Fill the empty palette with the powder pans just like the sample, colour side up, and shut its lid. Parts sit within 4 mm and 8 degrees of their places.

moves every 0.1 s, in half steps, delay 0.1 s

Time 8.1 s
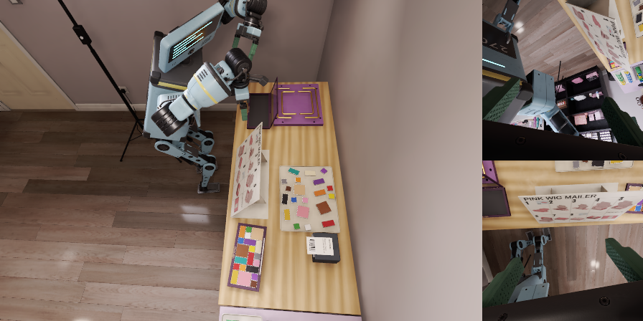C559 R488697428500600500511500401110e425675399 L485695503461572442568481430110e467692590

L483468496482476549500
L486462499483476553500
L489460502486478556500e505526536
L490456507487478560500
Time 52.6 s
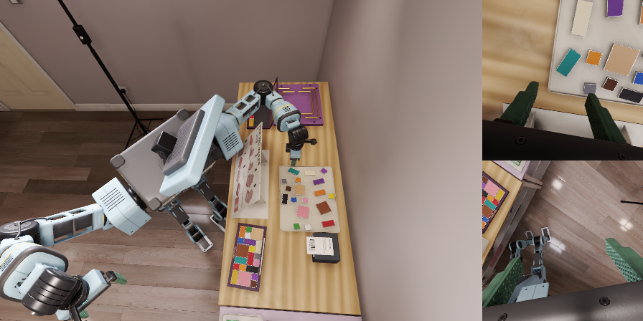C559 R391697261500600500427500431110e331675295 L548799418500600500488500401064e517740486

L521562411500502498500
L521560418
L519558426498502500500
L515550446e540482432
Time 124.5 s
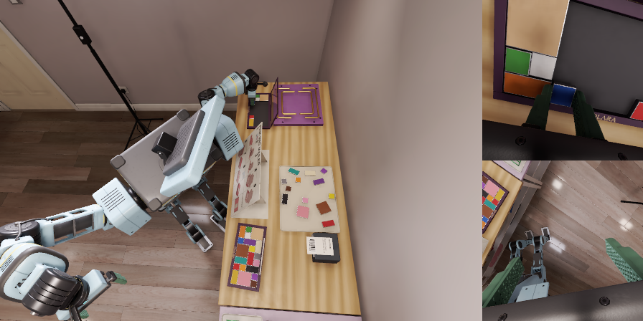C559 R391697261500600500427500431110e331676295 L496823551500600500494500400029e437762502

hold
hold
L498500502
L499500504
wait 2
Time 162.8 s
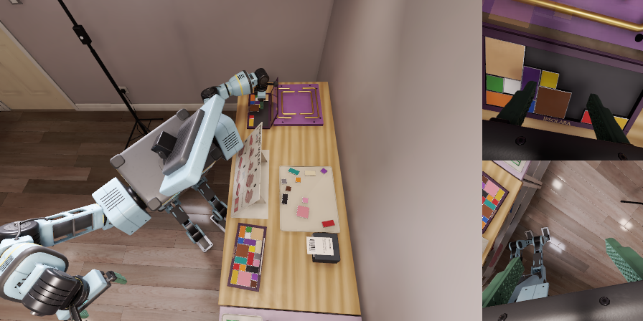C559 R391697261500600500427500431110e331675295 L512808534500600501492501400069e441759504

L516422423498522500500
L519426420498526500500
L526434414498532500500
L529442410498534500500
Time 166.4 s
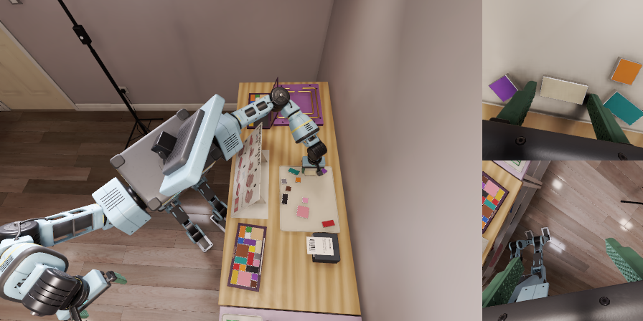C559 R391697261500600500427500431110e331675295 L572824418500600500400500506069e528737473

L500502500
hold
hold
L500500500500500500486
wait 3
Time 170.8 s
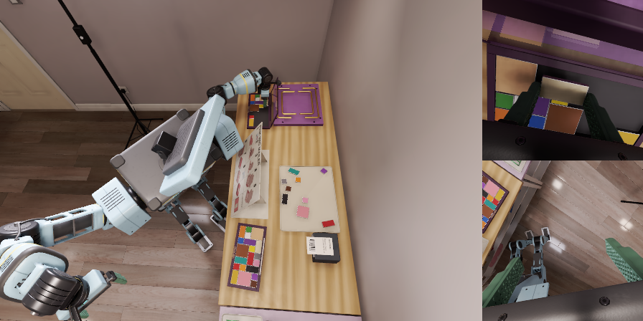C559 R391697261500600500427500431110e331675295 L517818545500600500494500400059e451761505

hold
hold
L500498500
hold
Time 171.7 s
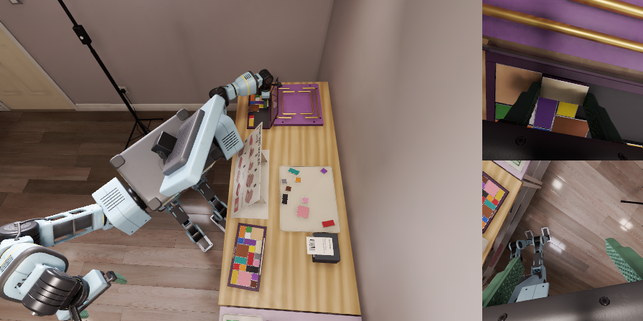C559 R391697261500600500427500431110e331675295 L517822546500600500494500400059e452762505

L502508500
L502504500
L502500502
L502500502
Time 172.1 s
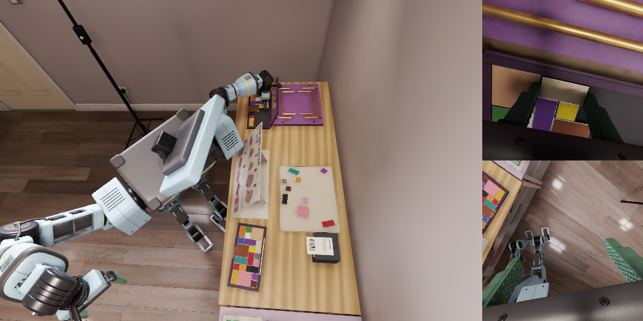C559 R391697261500600500427500431110e331675295 L517823546500600500494500400059e452763505

L502500502
L502500502
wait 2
L502500502500500500514
L502500502500500500506
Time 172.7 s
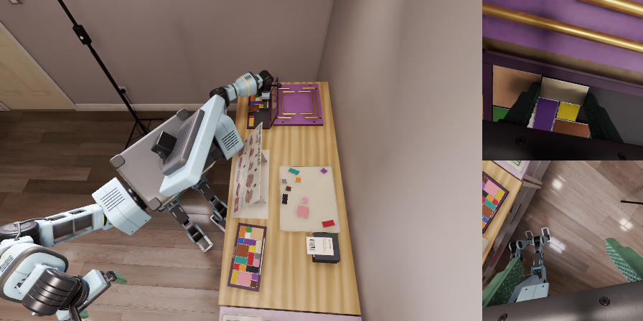C559 R391697261500600500427500431110e331675295 L518823546500600500494500400060e453762505

L502498498
L501482494
L499464486
L499446467
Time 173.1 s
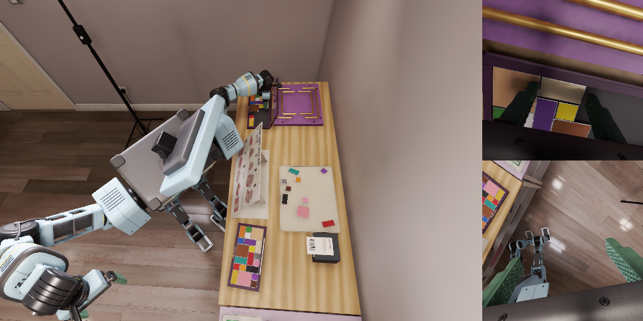C559 R391697261500600500427500431110e331675295 L518821545500600500494500400065e452761505

L497432449
L500422434500506500500
L502420424500512500500
L507422419498520500500
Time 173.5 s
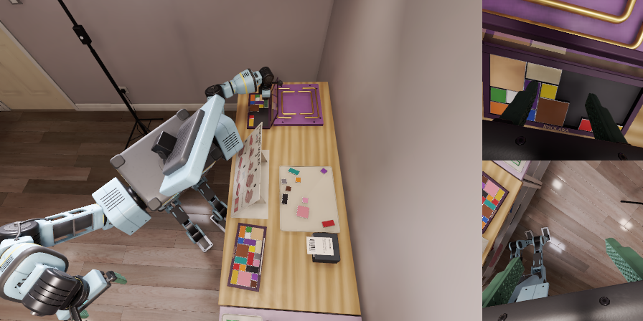C559 R391697261500600500427500431110e331675295 L518806533500600501491501400065e445756506

L508428416498526500500
L513436409498532500500
L517442402498536500500
L523450399498538500500
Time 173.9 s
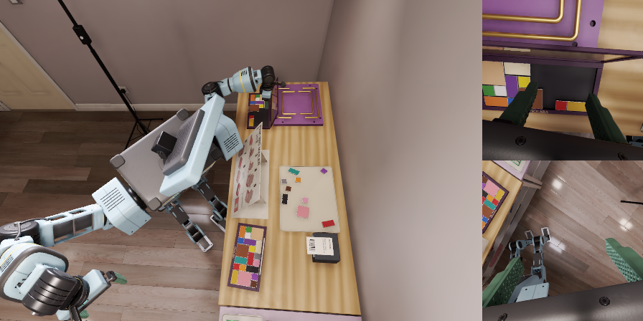C559 R391697261500600500427500431110e331675295 L520791515501600501471501404065e445752507

L529460399498538500500
L535472400498540500500
L535484400498540500500
L536492404500540500500
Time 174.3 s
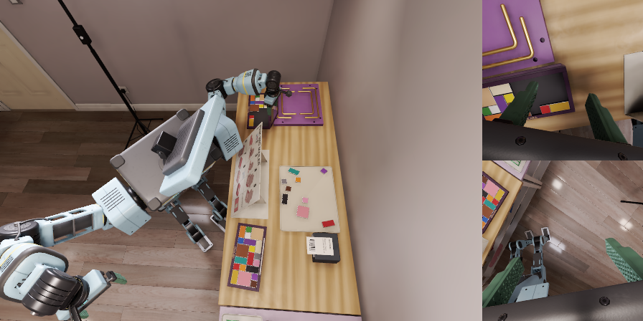C559 R391697261500600500427500431110e331675295 L526783493500600500445501417065e455749508

L537498406500538500500
L537504406498538500500
L535508406498538500500
L533512407500540500500
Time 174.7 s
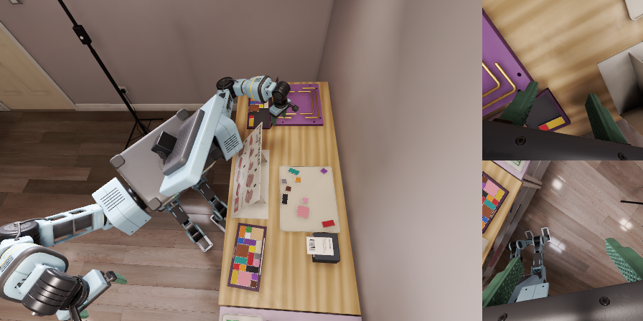C559 R391697261500600500427500431110e331675295 L534783473500600500423500436065e471748508

L530514405500540500500
L528520406498538500500
L526526406498538500500
L522532403500538500500
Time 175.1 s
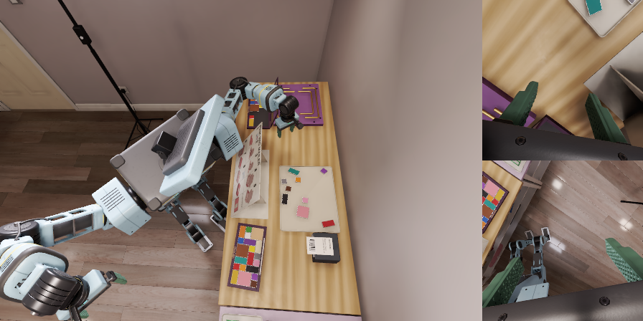C559 R391697261500600500427500431110e331675295 L540787452500600500408500461065e488746504

L515536402500538498500
L509540402498538498500
L505542401498538500500e578488454
L502546399500538500500e582484445
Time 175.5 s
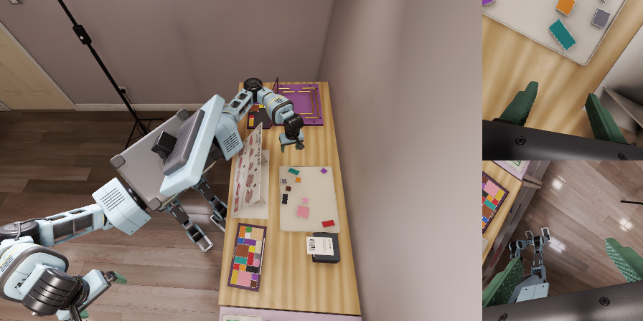C559 R391697261500600500427500431110e331675295 L543795431500600500401500489065e505743495

L502548397500536500500
L497554400498532500500
L490562406498528498500
L487562421498522498500
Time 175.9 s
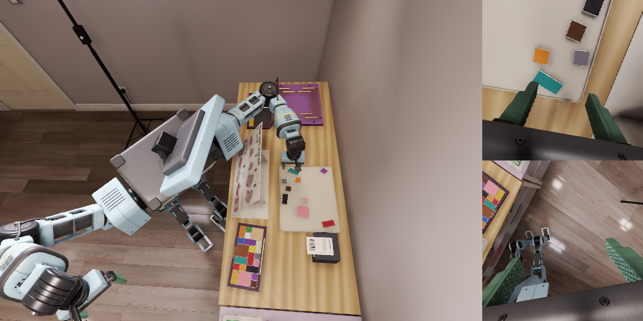C559 R391697261500600500427500431110e331675295 L543806409500600500401499515065e523738480

L486560436498514500500
L491550457500506500500e539486444
L494538475e524486462
L497520488
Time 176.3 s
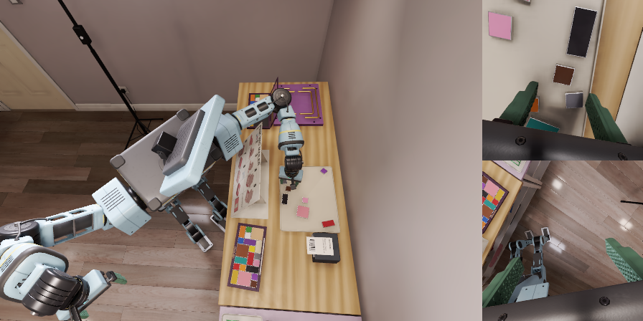C559 R391697261500600500427500431110e331675295 L540818397500600501403500524065e532735468

L500508498
hold
hold
L500510498498500500473
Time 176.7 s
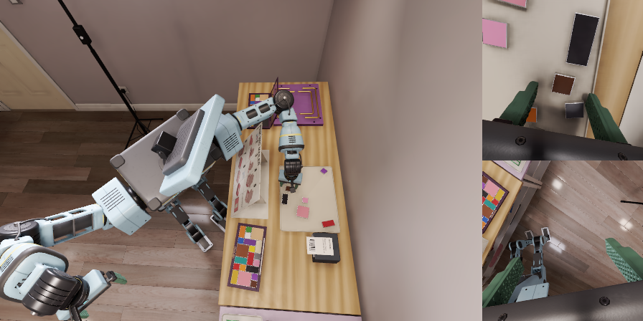C559 R391697261500600500427500431110e331675295 L540820396500600500403500524065e532735467

L499520496
L500520498
L502516498
L502510500e505494493
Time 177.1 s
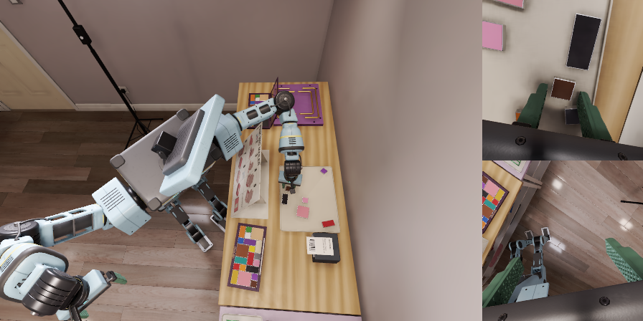C559 R391697261500600500427500431110e331675295 L540823396500600500403500524038e533735465

L500506500e504492491
hold
hold
hold
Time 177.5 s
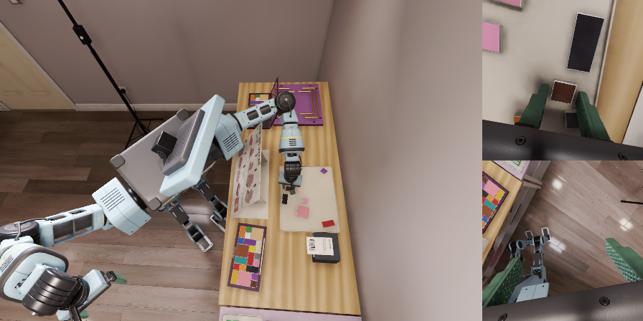C559 R391697261500600500427500431110e331675295 L540825396500600500403500524038e534734464

L500500500500500500487
hold
hold
hold
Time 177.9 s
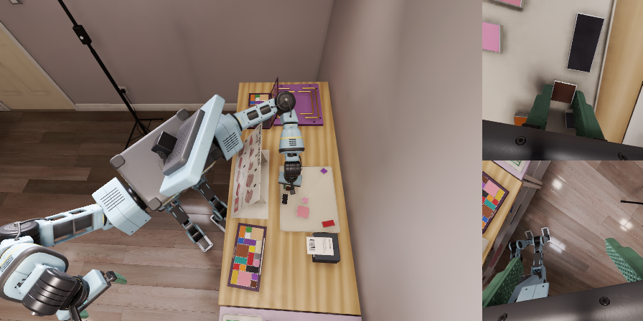C559 R391697261500600500427500431110e331675295 L540825396500600500403500524029e534734464

L500490502500500500495
L503474503
L505452515500498500500
L507432533500492500500
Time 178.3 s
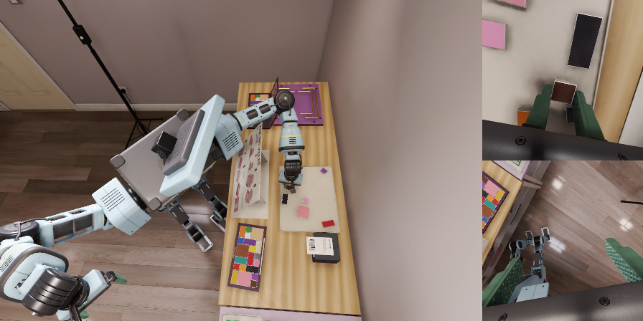C559 R391697261500600500427500431110e331675295 L541819397500600499403500523029e531734468

L507420550500484500500
L508416564502474500500
L510418572502468502500
L510422574502464502500
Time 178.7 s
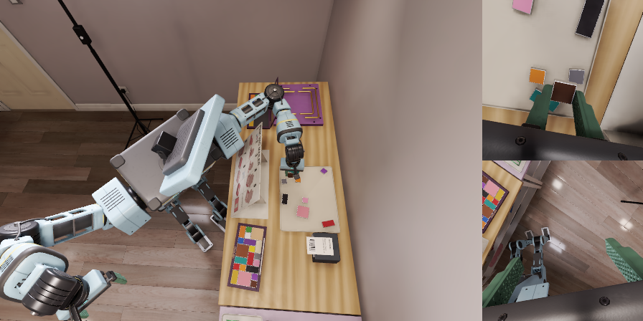C559 R391697261500600500427500431110e331675295 L543801410500600499400500506029e519741484

L506428572502462500500
L502434573502460500500e451534537
L496440577500460502500
L493448581500462502500e450522532
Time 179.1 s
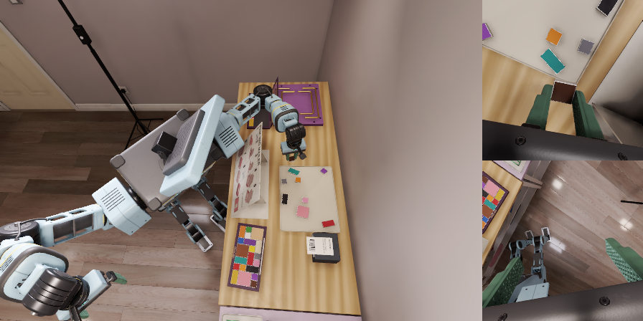C559 R391697261500600500427500431110e331676295 L543787426500600499403500478029e508750492

L491454582502462500500e445506537
L487460581502460500500e443488537
L483466580502460502500e439476538
L477472581502462502500e429470540
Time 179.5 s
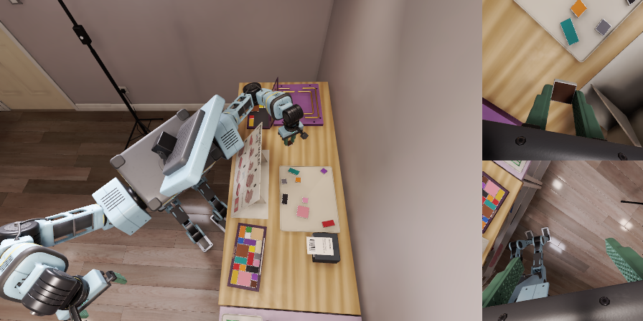C559 R391697261500600500427500431110e331676295 L540778443500600500413500451029e495749500

L474474579500462500500e426476535
L472478580500462500500e430492526
Re500500500 L469484581500462500500e423494523
L466490579502462500500e415486523
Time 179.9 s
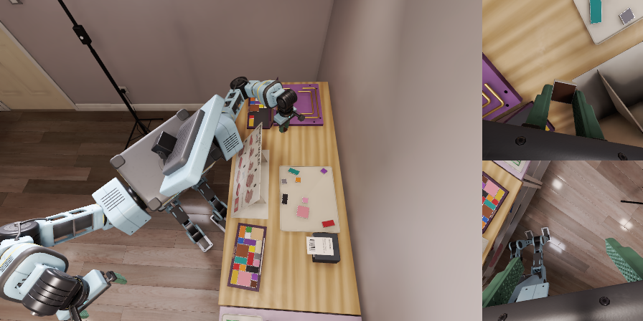C559 R391697261500600500427500431110e331675295 L534773460500600499430500428029e479746507

L464496580502462500500e418490516
L462504580500462502500
L463516582500462502500
L461528582500462500500
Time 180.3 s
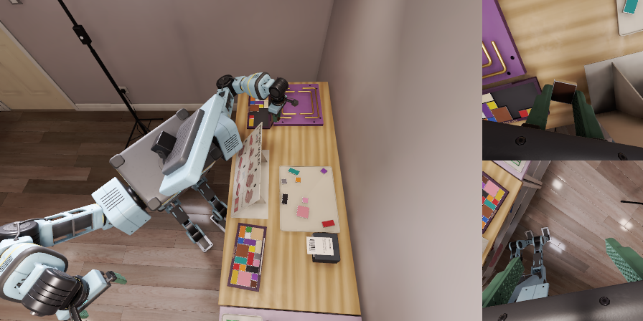C559 R391697261500600500427500431110e331675295 L526774478500600500454500411029e461746509

L462544580500462500500
L464560580500462500500
L469574574502464500500
L476586567502466500500
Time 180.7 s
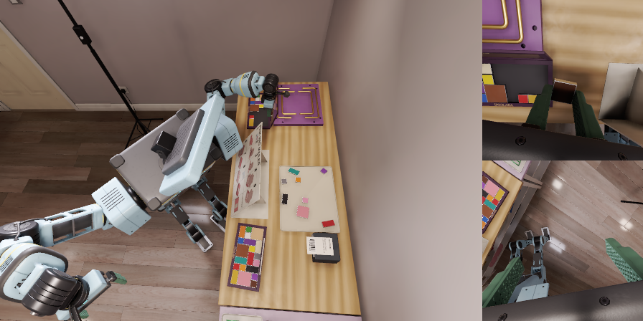C559 R391697261500600500427500431110e331675295 L519786495500600500480500402029e445752507

L481594553500474500500
L484600540500486500500
L488600529502494500500
L494592518
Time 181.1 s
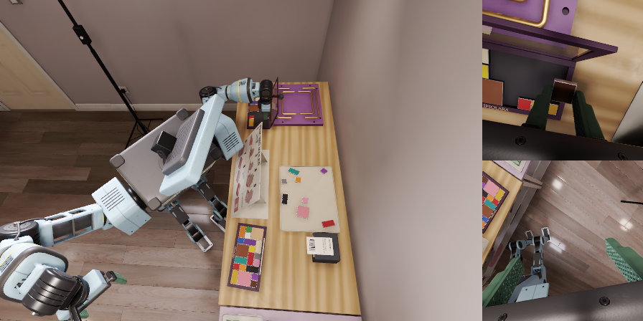C559 R391697261500600500427500431110e331675295 L515808505500600500493500400029e438760503

L498576509
L500556502
L502534498
hold
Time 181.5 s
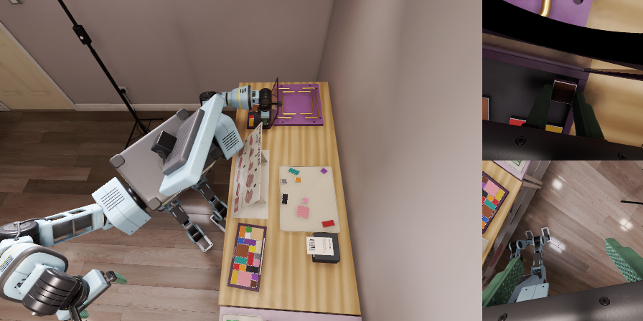C559 R391697261500600500427500431110e331675295 L515821506500600500494500400029e438765501

L500502500
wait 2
L500500500
L500504498
L500508498
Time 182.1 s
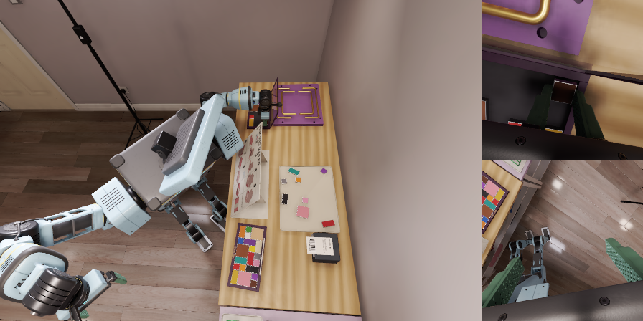C559 R391697261500600500427500431110e331675295 L515821505500600500493500400029e438765501

L500508500
L500506500
hold
L503502497
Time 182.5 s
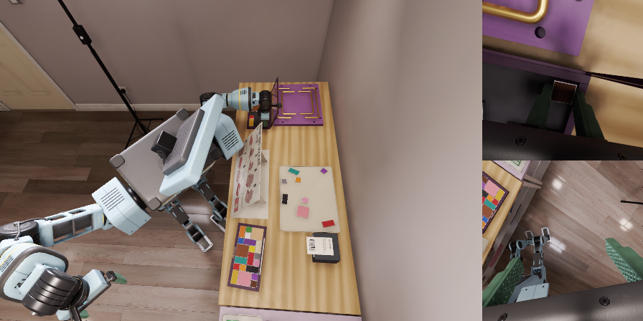C559 R391697261500600500427500431110e331675295 L515823505500600500494500400029e438766501

L507500494
hold
hold
hold
L502500498500500498514
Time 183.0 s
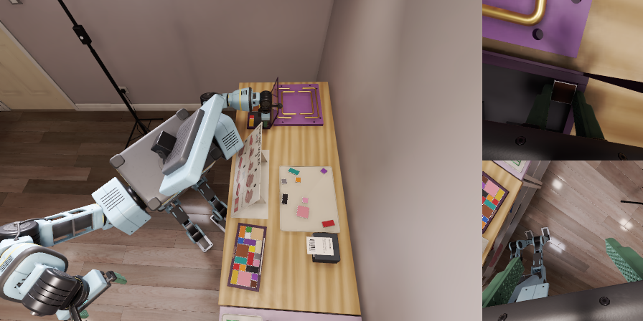C559 R391697261500600500427500431110e331675295 L515823505500600500494500400029e438766501

L502500498500500498510
L502500500
hold
L500490500
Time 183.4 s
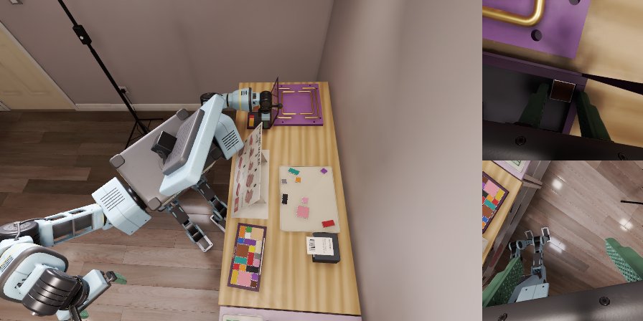C559 R391697261500600500427500431110e331675295 L516823505501600500494500400039e438766501

L500472498
L503448495
L508426488
L511410477500498502500
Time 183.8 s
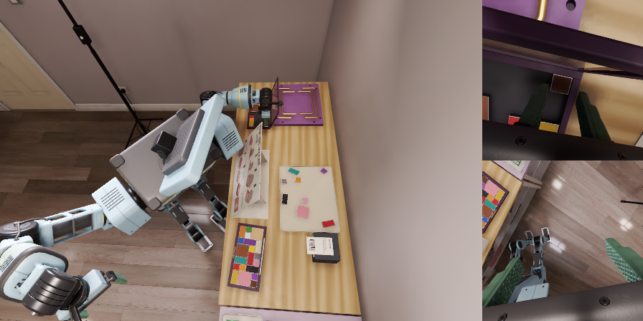C559 R391697261500600500427500431110e331675295 L516812503501600500494500400039e439762503

L517404466500492502500
L529402457500488500500
Re500502500 L539406453498486500500e556448522
Re502502500 L550418446498482500500e570444521
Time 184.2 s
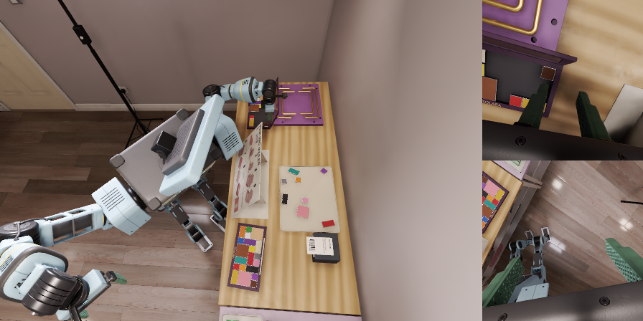C559 R391697261500600500427500431110e331675295 L522791495501600500501500400039e448753507

L560434438500480500500
L569456430500480500500
L576480426498480500500
L580500425498478500500
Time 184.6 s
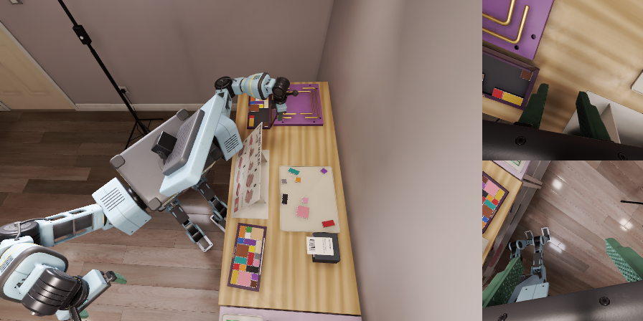C559 R391697261500600500427500431110e331675295 L537781480500600500516500401039e468747508

L580518425500478500500
L576530426500476500500
L574540424500476498500
L571544423500478498500
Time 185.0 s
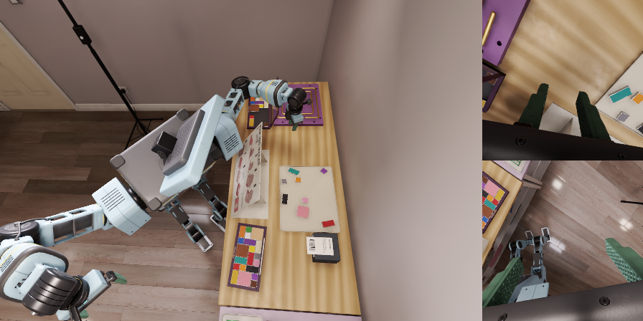C559 R391697261500600500427500431110e331675295 L553787464500600500534500406039e489745504

L571546421500478498500
L569548421500478498500
L564550420500478498500
L561550421500478498500
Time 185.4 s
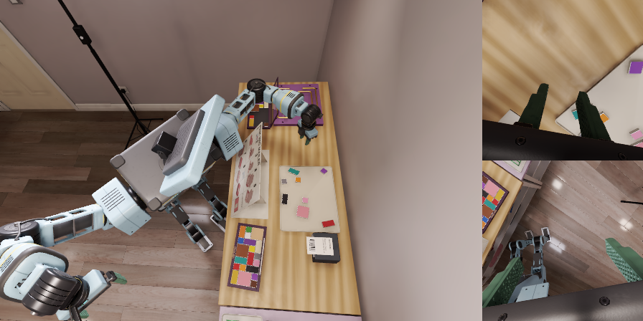C559 R391697261500600500427500431110e331675295 L568797447500600501549501413039e507743494

L561548423500480498500
L561550423500482500500
L561554425500482500500
L559556432500486498500
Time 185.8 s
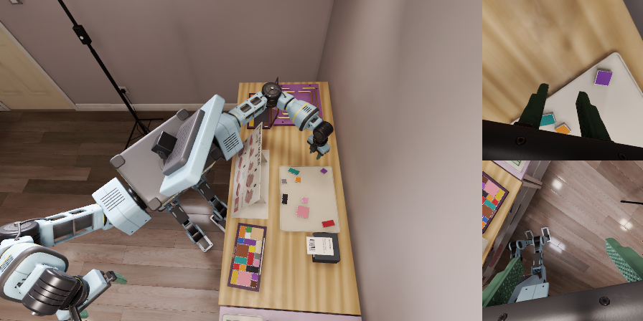C559 R391697261500600500427500431110e331675295 L581808430499600501561501421039e524737479

L551558442498490498500
L538550457498494498500e541484436
L525538474
L515522486
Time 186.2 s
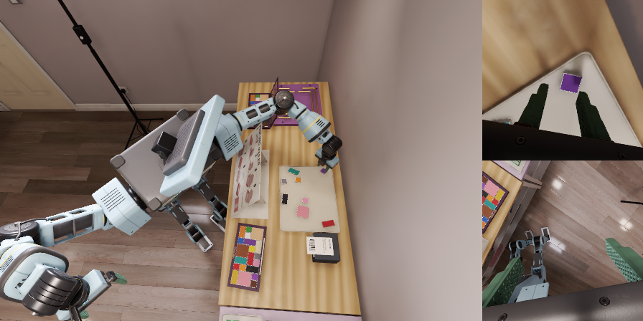C559 R391697261500600500427500431110e331675295 L589818420500600500565501424039e534734464

L505512497
hold
hold
hold
L500510500
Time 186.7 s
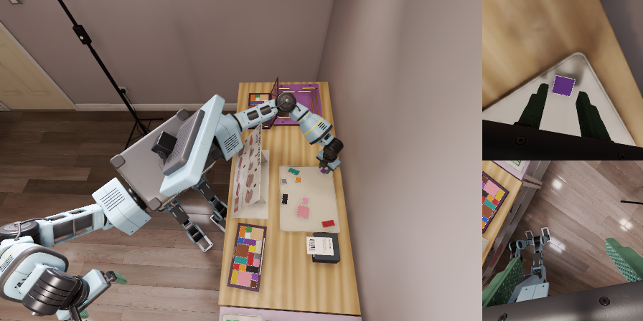C559 R391697261500600500427500431110e331675295 L590820419500600500565500424039e534734463

L500518502
L500520502
L500514500e503494493
L500510500e504492491
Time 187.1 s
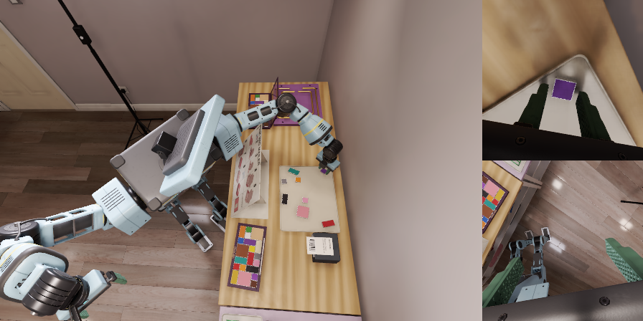C559 R391697261500600500427500431110e331675295 L590823419500600500565500424039e535735461

L502506498
hold
hold
hold
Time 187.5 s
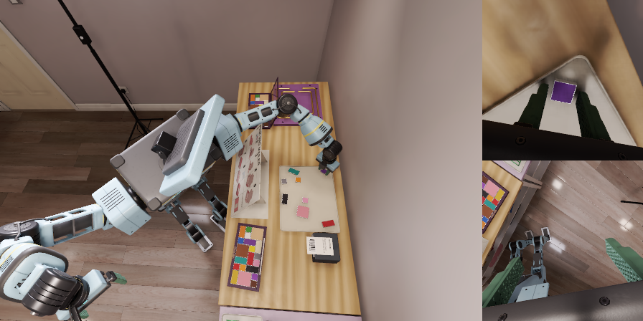C559 R391697261500600500427500431110e331675295 L590824419500600500565500424039e535734460

L500500500500500500486
hold
hold
hold
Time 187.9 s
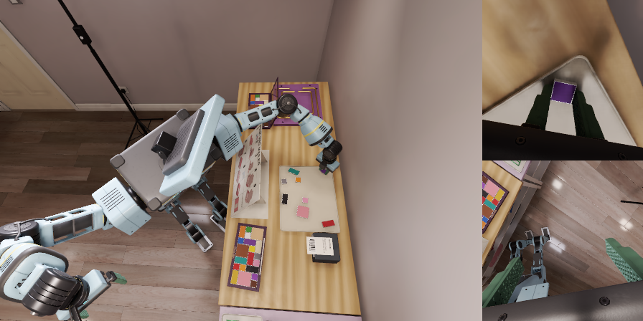C559 R391697261500600500427500431110e331675295 L590824419500600500565500424029e535734460

L498496500
L495484503500500500495
L490470508
L472456522500502500500
L453448539500504500500
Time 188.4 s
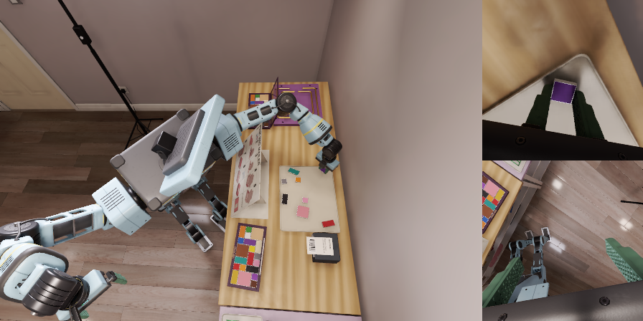C559 R391697261500600500427500431110e331675295 L588820421500600500565500424029e532734467

L438444555500510500500
L430442563500514500500
L428442565500516502500
L428444563502518502500e422552566
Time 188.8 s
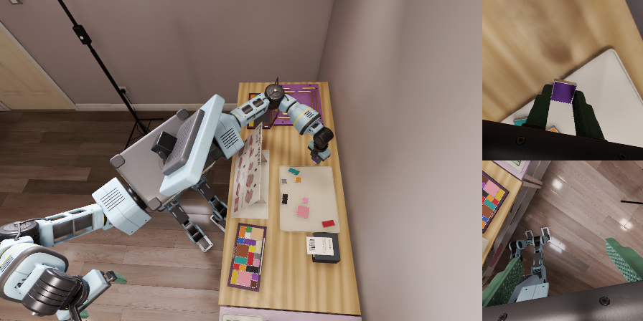C559 R391697261500600500427500431110e331675295 L575807432501600499558499419029e516744487

L428442563502520502500e428540553
L429442567502520502500
L431442566500520502500
L430446564500522502500e429508538
